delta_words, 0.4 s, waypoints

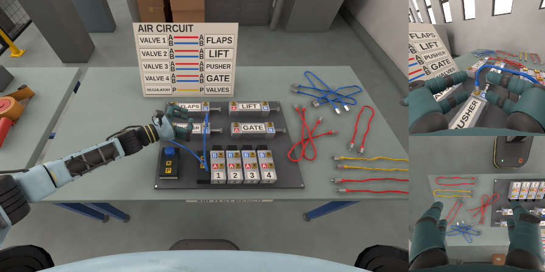R 464 276 241, 0 100 0, -100 0 0, 112, tips 19 -66 131, 19 66 131, -19 66 131, -19 -66 131. L -41 519 411, 86 7 50, 50 5 -86, 26, tips 19 21 109, 19 -21 109, -19 -22 109, -19 21 109. Base. Head 0 57. Camera 1479, 0 84 54, 100 0 0

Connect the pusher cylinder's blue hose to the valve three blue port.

R right 0 tipaway 0 L left 77 up 58 near 37 tipaway 21 cw 21 tipleft 24t500500500i500500500m500501500r500500500 B500500500 E499500
